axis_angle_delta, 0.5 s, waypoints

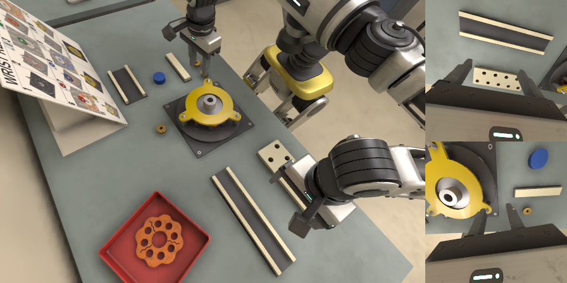R 332 -47 115, 0 0 -100, 29 -96 0, 43. L 324 400 132, 0 0 -100, 11 -99 0, 99. Base. Camera 547 384 566, -27 -37 -89, -89 45 8

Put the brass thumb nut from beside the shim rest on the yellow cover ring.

right position: -4.1 -10.3 -2.0; rotation: -0.02 0.01 1.00 16.8
left position: 0.0 0.0 0.0; rotation: 0.97 -0.20 0.12 0.1
base: 0.0 0.0 0.0
